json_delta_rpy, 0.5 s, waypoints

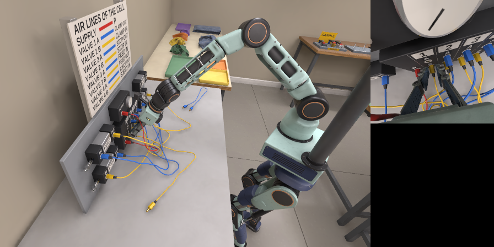R 577 449 80, 45 31 -84, 56 -83 0, 23. Base. Camera 2 850 692, 46 -63 -62, -76 -64 8

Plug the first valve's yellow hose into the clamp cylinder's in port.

{"arm": {"position": {"x": -14.3, "y": -8.3, "z": 16.7}, "rotation": {"roll": 0.0, "pitch": -0.1, "yaw": 0.5}, "grip": 0.18}}
